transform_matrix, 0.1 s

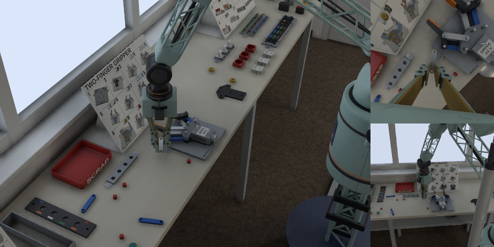R 689 404 863, 1 0 -100, -88 -48 -1, 15. Base. Camera -1 1554 2105, 35 -68 -65, -89 -46 0
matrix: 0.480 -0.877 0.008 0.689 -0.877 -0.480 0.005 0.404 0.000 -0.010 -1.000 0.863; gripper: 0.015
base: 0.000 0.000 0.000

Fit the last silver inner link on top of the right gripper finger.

matrix: 0.510 -0.860 0.000 0.688 -0.860 -0.510 0.001 0.393 -0.001 -0.001 -1.000 0.889; gripper: 0.000
